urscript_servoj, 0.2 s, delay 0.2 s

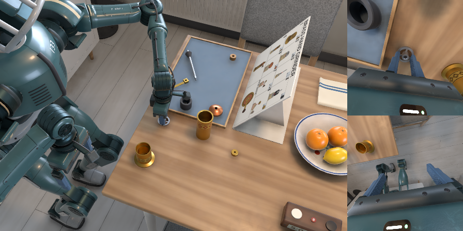R joints 107 60 -79 123 -68 107 -112, 340 -230 1021, 0 0 -100, 0 -100 0, 110. L joints 81 41 -97 105 81 -79 72, 433 160 775, 0 -1 -100, 12 -99 0, 28. Torso joints 305. Base. Camera 727 -552 1843, -20 56 -81, 94 33 0
servoj([1.8747, 1.0414, -1.3738, 2.1470, -1.1785, 1.8616, -1.9621]) # right
rq_move(0) # right
servoj([1.4221, 0.7239, -1.6935, 1.8386, 1.4070, -1.3853, 1.2598]) # left
rq_move(189) # left
set_torso([0.305])
set_base([0.000, 0.000, 0.0000])

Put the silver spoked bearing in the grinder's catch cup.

servoj([1.4154, 0.7225, -1.6957, 1.8349, 1.4007, -1.3791, 1.2585]) # left
set_base([0.000, 0.000, -0.0001])
